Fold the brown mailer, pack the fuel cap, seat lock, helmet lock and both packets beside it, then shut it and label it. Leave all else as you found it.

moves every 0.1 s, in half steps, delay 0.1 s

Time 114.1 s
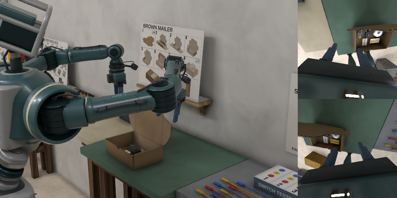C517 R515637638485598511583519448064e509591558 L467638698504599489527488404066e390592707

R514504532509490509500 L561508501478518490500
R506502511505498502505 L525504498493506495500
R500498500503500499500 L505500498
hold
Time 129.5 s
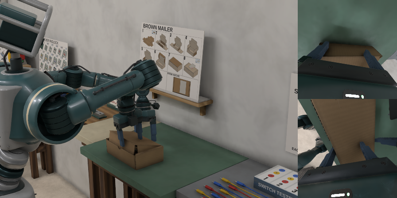C517 R479668652509599506581489558076e497581585 L493677677505596472558474423110e417607688

R480492485504500495500
R467490475505500493500
R470498478503500497500
R481512487499500502500
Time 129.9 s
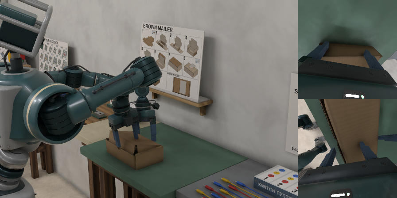C517 R474666649512599509580485558075e497578584 L493677677505596472558474423110e417607689

R490524493495500507500
R495530498494500508500e500518509
R498528499
R500522500497500503500
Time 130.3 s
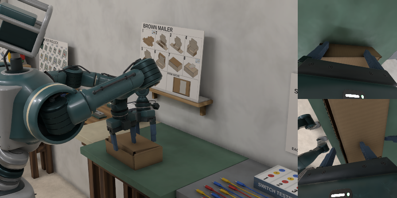C517 R473671647509599507581489558075e497579584 L493677677505596472558474423110e416607689

hold
R500506500
hold
hold
R499486502 L506476516
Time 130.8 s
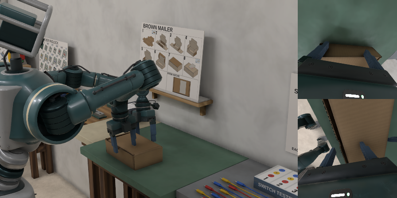C517 R472673647509599506581490558075e497581585 L493677677505596472558474423110e416607689

R499470502499500502503 L507448529
R504458500499504502503 L493424541504502500500
R509458495499510502492 L475418548512506499486
R520470489501520503500 L462436557526514496500e454438539
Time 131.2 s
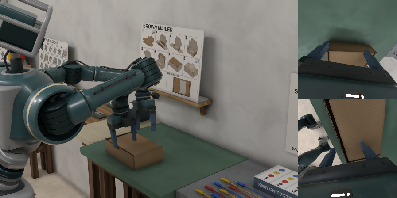C517 R473666647508600505582491556077e497579584 L492665684505597474557476421110e416603690

R529486480501528503492 L455460561540522494477
R532494477499532502500 L455476561550528491500
R529494478499532502496e505488478 L454484559552528492482
R530494481499532502500 L457488558553528493500
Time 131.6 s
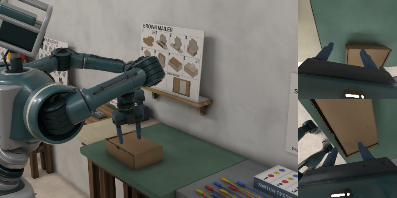C517 R480662643507600504593492535061e499575577 L481656699510599509539504408075e402588700

R530494481501532503496 L460490557553528493484
R531496479501532503500 L462490557552528490500
R531496479499532502495 L463490560552530490486e451470516
R530494481499532502500 L462494562552530492500e452476514
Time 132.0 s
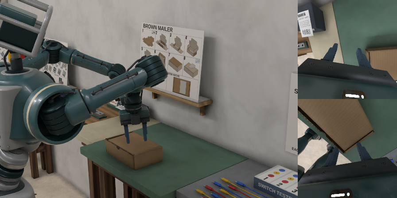C517 R486661638506600502599494511052e501574571 L473654712523587544520540410050e391581704

R530494481499532502496 L463498564552530492489e447500520
R531496479499532502500 L463502564550532491500e435528528
R531496479501532503495 L463504564550532491493e425556532
R529496480501532503500 L463508564551532490500e417570529
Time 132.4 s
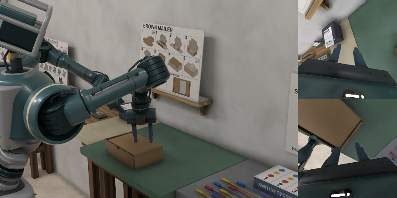C517 R493660634504600501599496486043e503574566 L464654725541564565504570429033e377586710

R529496480499532502496 L464510567551534490495e412566520
R531496479499532502500 L465516570551536490500e412566511
R531494479501532503496e503500484 L466520572551536490495e415564504
R530494481501530503500e508506473 L465522570548536491500
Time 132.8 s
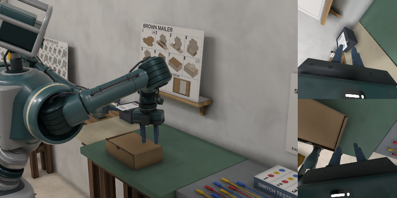C517 R500659629503600501593498462035e504573560 L457657741563534570496591460023e358600713

R530496482499528502495e512520473 L463522564545534492496
R528496482499530502500 L469526561543532493500
R529494480499532502496 L479532558540530494500
R529494480501532503500 L495536546528522497500
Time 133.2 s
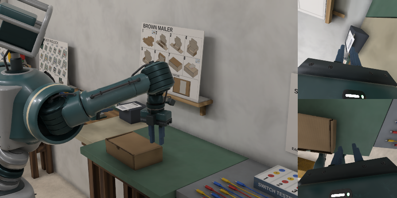C517 R506658625501600500582499442026e506576555 L450663754580509559495600492019e350609711

R529496480501530503500 L515536531512510499500
R519498487499520502500 L518522514
R507498494499508502500
L502500501500500500500
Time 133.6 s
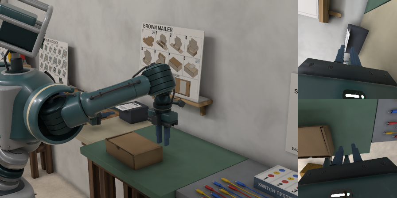C517 R510657622499600500572500430026e506576551 L452669759583505556496600497019e355613711

hold
L502498501
L508498508
L518498514
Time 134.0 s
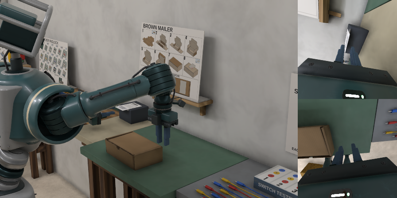C517 R510657622499600500572500430026e506576551 L453668759583505556496600497019e356613711

L526500516
L526500516
L526500516e530502500
L526500516e529502500
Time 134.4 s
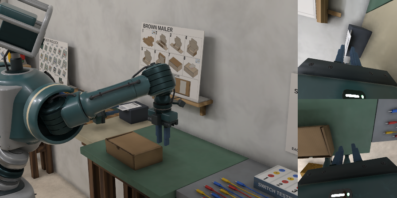C517 R510657622499600500572500430026e506576551 L458668763583505556496600497019e361615711

L517500512e518502499
L507500505
hold
L501500498500500500482
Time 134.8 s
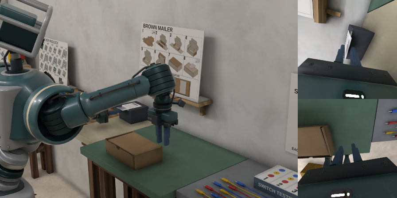C517 R510657622499600500572500430026e506576551 L461668764583505556496600497019e364615711

hold
hold
hold
L498500499
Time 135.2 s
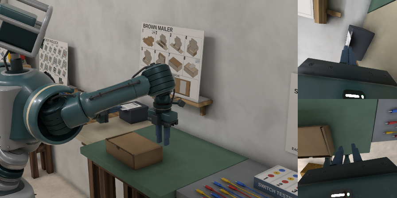C517 R510657622499600500572500430026e506576551 L461668764583505556496600497000e364615711

L490492493
L476482485
L464474478
L465470476
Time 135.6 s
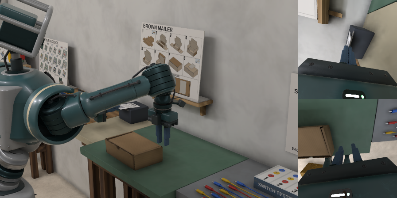C517 R510657622499600500572500430026e506576551 L456665761583505556495600497000e358612712

L460466471
L452462466e433470494
L451460452e434472491
L457462439
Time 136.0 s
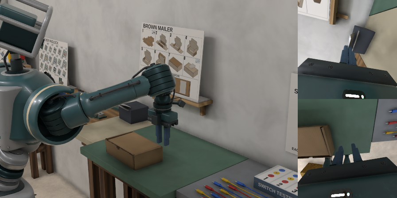C517 R510657622499600500572501430026e506576551 L446657753583506556495600497000e344607711

L481474424500500500500
L508488407499498502500
L527496400
L533498401499498502500
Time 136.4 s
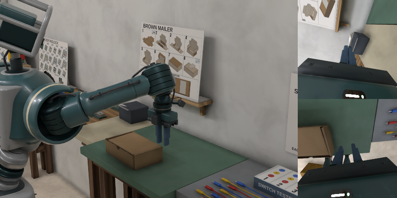C517 R510657622499600500572500430026e506576551 L446653734582507557494600497000e340606710

L535500402
L537500402497500503500
L537500402
L537502402499498502500
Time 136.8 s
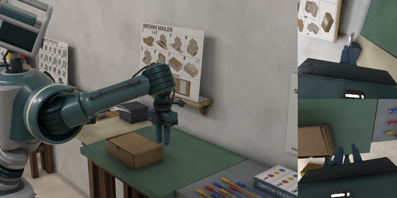C517 R510657622499600500572500430026e506576551 L454653712581509557493600495000e352610711

L535502402e588530499
L535502402499498502500e592528495
L533502405e592534486
L536502409e590538479
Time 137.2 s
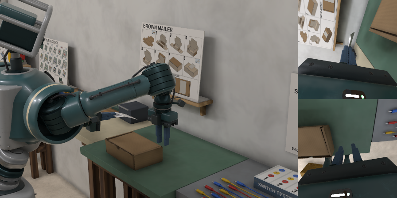C517 R510657622500600500572500430026e506576551 L461653691580510559491599494000e371617710

L537504411e593538469
L537502411e589536463
L534502412e583538456
L533504412e579538450
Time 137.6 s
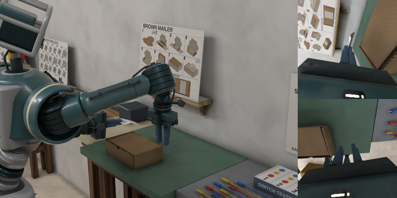C517 R510657622500600500572500430026e506576551 L468654674580510559491599494000e386623705

L533506412e575536444
L534504414e570532441
L525514433e551528448
L515526456
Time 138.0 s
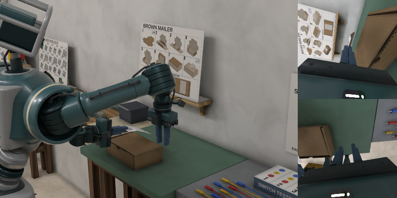C517 R510657622499600500572500430026e506576551 L476656654580510559491599494000e405633690

L507520479
L503508493
hold
hold
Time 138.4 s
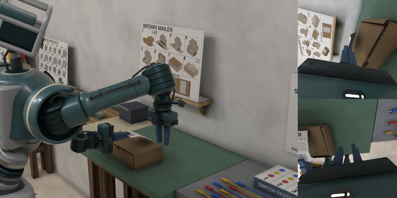C517 R510657622499600500572500430026e506576551 L477658651580510559492599494000e407635687

hold
hold
R481504538500506500500 L500510500
R464506576500510500500 L500518500
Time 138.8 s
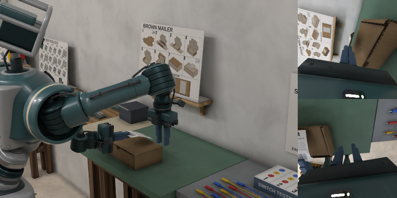C517 R509657625499600500570501429026e506576554 L477659651580510559491599494000e407635687

R455506592498510499500e481500592 L498520499
R459504589500510500500e476500590 L498518495
R458506584500510500500 L498516495
R458508584501510498500 L497514497
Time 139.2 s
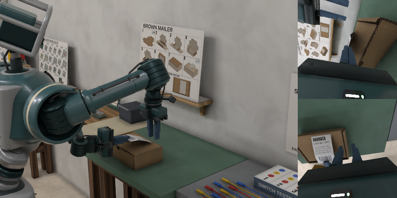C517 R499659645499600499565500424026e501577574 L476663650580510559492599494000e406637686

R458512584503510499500 L495514496
R462516577502510501500 L495514496e490516498
R473532551500506500500 L497516497e486522496
R488544523 L499514497e486520496
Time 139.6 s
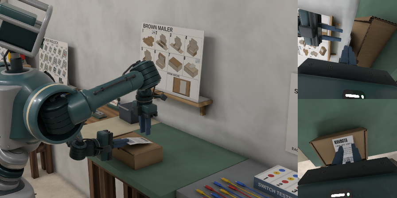C517 R491663660500600499559500420026e495583590 L475666650580510559492599494000e405641685

R498540505 L501508498
R502528501 L500502500
R502524501
R500520500e498506504
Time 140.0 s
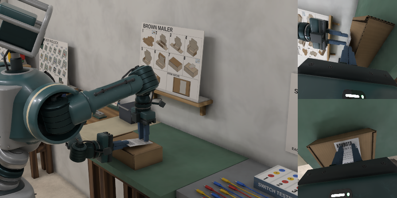C517 R491670661500600500559500420026e494588591 L475667649580510559492599494000e404642684

R498512499e497498503
L500500500500500500514
L500496500500500500509
L499494497500502500500
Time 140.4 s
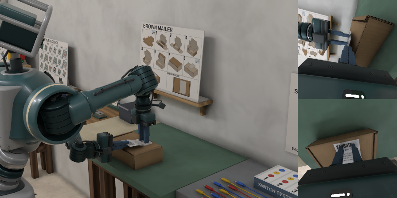C517 R491671661500600500559500420026e494587592 L475667649580510559492599494005e404642684

L490496493500510500500
L477498488500518500500
L475500487500520500500
R498504499 L475500491500518500500
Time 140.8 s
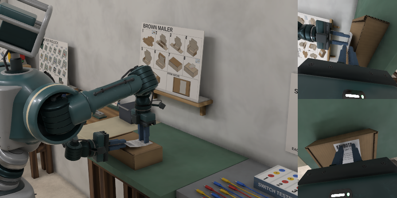C517 R491671661500600500559500420026e494587592 L471666647586510550491599495008e401640688

R495488498 L476498505500514500500
R488472493 L479494519
R477472483500502500500 L482492527500504500500
R466488474 L482492527500504500500e476476529
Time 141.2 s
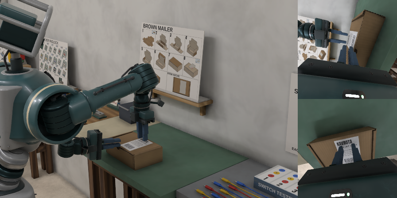C517 R488667659500600500559500419026e495584590 L467665650589510543490599496008e395637694

R470506478 L481492529500504500500e474474528
R480520485 L480490530500502500503e471476526
R490526493 L481490533500502500500
R497526497 L481490538500502500506
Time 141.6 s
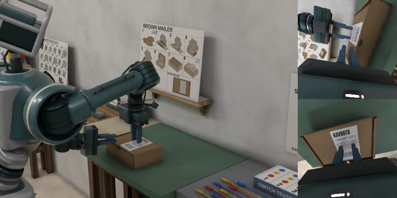C517 R484670656500600500559500419026e495583589 L462663657590510541490599496011e388631700

R500518500 L483492543500500500500
R500506500 L485492548500498500507
R497490497 L486494551e462470522
R491474491 L487492553500496500506e462468522
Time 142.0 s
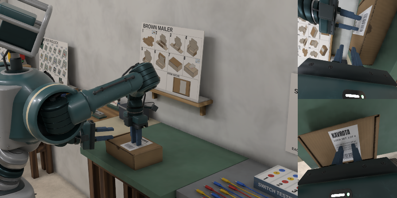C517 R483671655500600500559500419026e495583589 L459662667590511542490599496024e379625706

R477474483 L487492553e459470519
R466486474 L485494553500496500507
R468504477 L487494553e446480513
R478516486 L489492554500498500506e437488509
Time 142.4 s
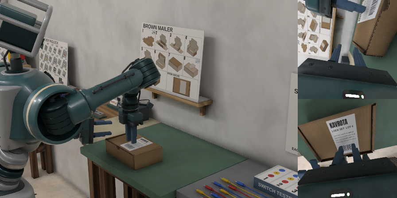C517 R477668651500600500559500419026e496579586 L456660679589510544490599496037e369620710

R488526493 L487492555500496500500
R495528498e497506507 L485492553500496500507
R500518500e498504505 L488492552
L487494549500498500500
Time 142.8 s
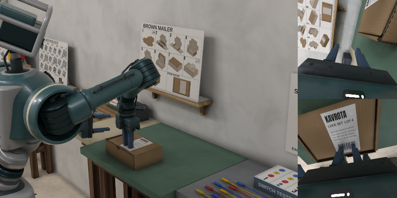C517 R476672650500600500559500419026e495580587 L453658690588510546491599495050e358616711

L493496532
hold
hold
hold
hold
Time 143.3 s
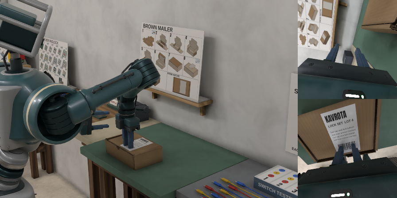C517 R476672650500600500559500419026e495580587 L452658694588511546491599495050e354614711

hold
L502502501
hold
L502502501
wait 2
R503480499
R505452493500500500505
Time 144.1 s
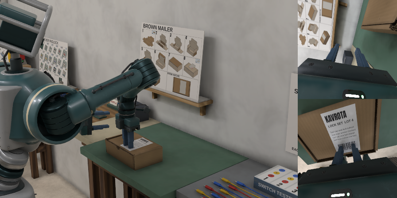C517 R476671650500600500559500419026e495580587 L452658694588511546491599495050e355614711

R520440474
R537448451500500500511e520464439
R552460436e524470425
R559472430499500502506e527482418
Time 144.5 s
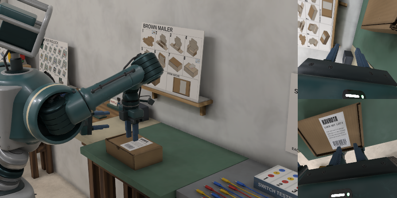C517 R483659641500600500559500419037e499572574 L453658694588511546491599495050e355614711

R561478426e525490415
R562478425500500500507e518490414
R562478425
R556480428
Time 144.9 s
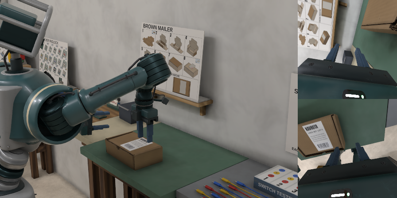C517 R497654624500600501559501419050e504570554 L453658694588511546491599495050e355614711

R534488454e507510449
Re505510485
R502500501
hold
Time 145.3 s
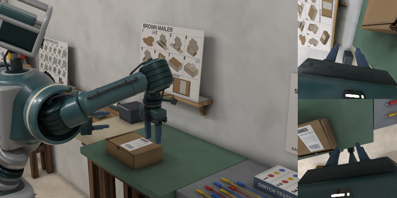C517 R501652619500600500559501419050e505572547 L453658694588511546491599495050e355614711

hold
hold
hold
hold
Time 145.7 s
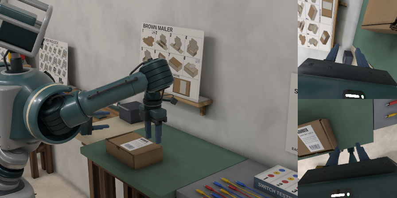C517 R501652619500600500559500419050e505572547 L453658694588511546491599495050e355614711

hold
hold
hold
hold
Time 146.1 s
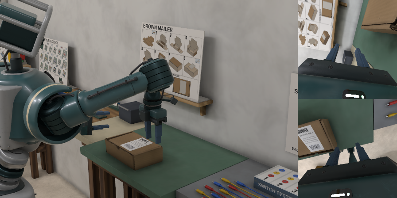C517 R501652619500600500559500419050e505572548 L453658694588511546491599495050e355614711

done
